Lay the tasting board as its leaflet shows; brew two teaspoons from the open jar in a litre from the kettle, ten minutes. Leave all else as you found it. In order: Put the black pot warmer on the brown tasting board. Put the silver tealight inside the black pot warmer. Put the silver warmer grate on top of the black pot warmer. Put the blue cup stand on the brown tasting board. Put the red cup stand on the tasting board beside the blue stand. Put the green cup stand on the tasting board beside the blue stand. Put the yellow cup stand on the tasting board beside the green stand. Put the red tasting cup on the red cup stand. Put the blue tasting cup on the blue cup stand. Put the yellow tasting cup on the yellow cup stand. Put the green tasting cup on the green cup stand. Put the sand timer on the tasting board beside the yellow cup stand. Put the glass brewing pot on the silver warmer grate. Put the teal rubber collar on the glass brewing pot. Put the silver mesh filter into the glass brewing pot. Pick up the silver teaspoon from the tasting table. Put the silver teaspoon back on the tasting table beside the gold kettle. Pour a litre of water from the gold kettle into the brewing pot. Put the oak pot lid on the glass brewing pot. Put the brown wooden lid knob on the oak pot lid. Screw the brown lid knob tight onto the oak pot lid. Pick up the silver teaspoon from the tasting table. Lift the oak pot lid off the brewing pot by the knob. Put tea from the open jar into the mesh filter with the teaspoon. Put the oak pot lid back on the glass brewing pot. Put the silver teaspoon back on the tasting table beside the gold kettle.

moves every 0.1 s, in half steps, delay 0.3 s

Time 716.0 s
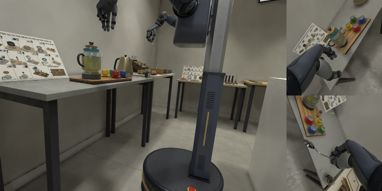C511 R517448608505598519402508484000t514542625i524553625m506554625r490543556l478542551e611419629 L457460448500600500560500420046t515484624i524423625m506422626r490460566l478461560e522407368

B500500452
L501498502 B500500446
R503500501 B500500441
L501500502 B500500437
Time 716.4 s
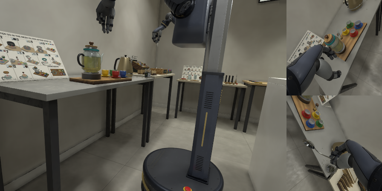C511 R530448614507598519400508495000t514542625i524553625m506554625r490543556l478542551e623419625 L452460462500600500552500414046t515484624i524423625m506422626r490460566l478461560e510407374

B500500433
B500500429
B500500425
B500500422
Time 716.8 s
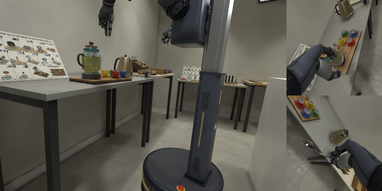C511 R557449621510598517402508516000t514542625i524553625m506554625r490543556l478542551e653418611 L449460489500600500532500405046t515484624i524423625m506422626r490460566l478461560e485407392

B500500420
B500500419
B500500417
B500500416
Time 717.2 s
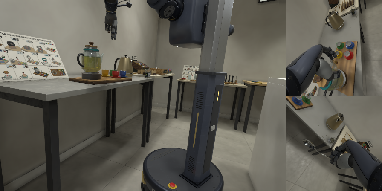C511 R588449623514598514408508539000t514542625i524553625m506554625r490543556l478542551e679418589 L452460520500600500509500400046t515484624i524423625m506422626r490460566l478461560e464407417

B500500417
B500500417
B500500418
B500500420
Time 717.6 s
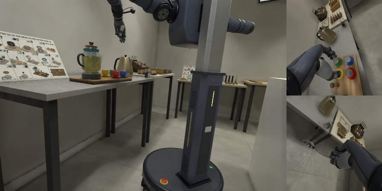C511 R616449617517598510419508558000t514542625i524553625m506554625r490543556l478542551e695418568 L461460547500600500487500401046t515484624i524423625m506422626r490460566l478461560e451407440

B500500422
B500500424
B500500428
B500500432
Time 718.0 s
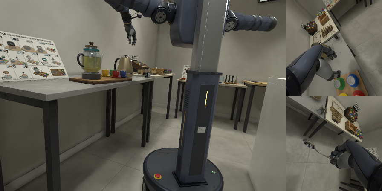C511 R649449602519598505438508578000t514542625i524553625m506554625r490543556l478542551e713418529 L480460577500600500460500408046t515484624i524423625m506422626r490460566l478461560e441407481

B500500436
B500500441
B500500446
B500500451
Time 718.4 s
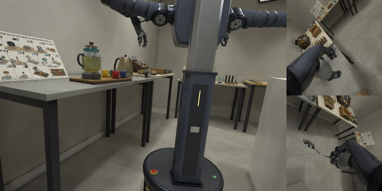C511 R671449584520598501456508590000t514542625i524553625m506554625r490543556l478542551e717418499 L500460596500600500441500419046t515484624i524423625m506422626r490460566l478461560e442407510

B500500457
B500500463
R498500501 L497500499 B500500469
B500500475
